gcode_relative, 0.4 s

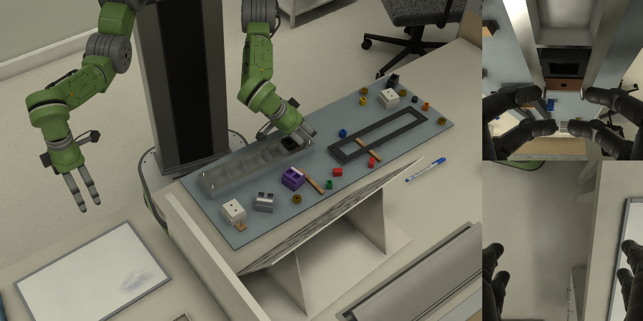R 407 -428 92, 0 0 -100, 97 25 0, 126, tips 18 -74 147, 18 74 147, -18 74 147, -18 -74 147. L 437 176 68, -8 58 -81, -99 -14 -1, 42, tips 18 29 131, 18 -29 132, -18 -13 127, -18 13 127. Base. Camera 1370 -361 1129, -63 24 -74, 37 93 -2

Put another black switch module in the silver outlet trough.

T1 G91 G1 X-0.4 Y0.2 Z0.3
T2 G91 G1 X0.0 Y95.4 Z5.8 A-4.4 B-0.7 C-12.7 S45.0
T2 M100 (thumb) 0.0 -0.3 0.2
T2 M100 (index) 0.0 0.6 -0.3
T2 M100 (middle) 0.0 -11.3 2.9
T2 M100 (ring) 0.0 11.3 3.0
